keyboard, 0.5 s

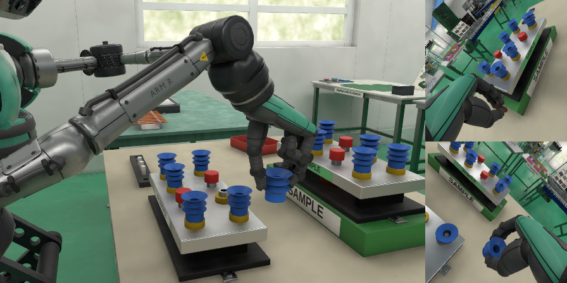R 92 197 525, -1 100 1, 89 1 46, 28, tips 17 24 124, 24 66 126, 6 69 126, -10 43 56, -22 42 51. L 118 206 979, 14 99 -3, -94 14 32, 4, tips 15 -37 124, 24 -54 125, 7 -57 126, -10 -42 59, -21 -40 54. Base. Camera 373, 0 26 97, 100 0 0

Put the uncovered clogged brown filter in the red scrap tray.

R> x15 L> d15 f26 w114 q13 l1 x4 thumb 1 -1 0
